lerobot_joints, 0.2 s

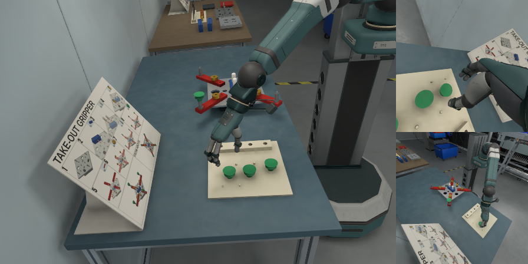R joints 50 71 50 23 0, 565 -581 90, 0 0 -100, 64 -77 0, 64, tips 15 7 124, 24 86 125, 6 86 125. Torso joints 708. Base. Camera 1185 -547 642, -79 -14 -59, -9 99 -11
{"j1.pos": 50.1, "j2.pos": 71.0, "j3.pos": 49.7, "j4.pos": 22.6, "j5.pos": -0.1, "grip.pos": 66, "thumb_x.pos": 14.9, "thumb_y.pos": 7.4, "thumb_z.pos": 124.2, "index_x.pos": 24.0, "index_y.pos": 86.3, "index_z.pos": 124.9, "middle_x.pos": 6.5, "middle_y.pos": 85.8, "middle_z.pos": 124.6, "t1.pos": 708.3, "forward.pos": 0.0, "left.pos": 0.0, "turn_left.pos": 0.0}

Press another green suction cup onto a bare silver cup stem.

{"j1.pos": 49.5, "j2.pos": 74.5, "j3.pos": 46.9, "j4.pos": 21.7, "j5.pos": 0.4, "grip.pos": 66, "thumb_x.pos": 15.0, "thumb_y.pos": 7.1, "thumb_z.pos": 124.2, "index_x.pos": 24.0, "index_y.pos": 86.5, "index_z.pos": 124.9, "middle_x.pos": 6.4, "middle_y.pos": 86.0, "middle_z.pos": 124.6, "t1.pos": 708.4, "forward.pos": 0.0, "left.pos": 0.0, "turn_left.pos": 0.0}
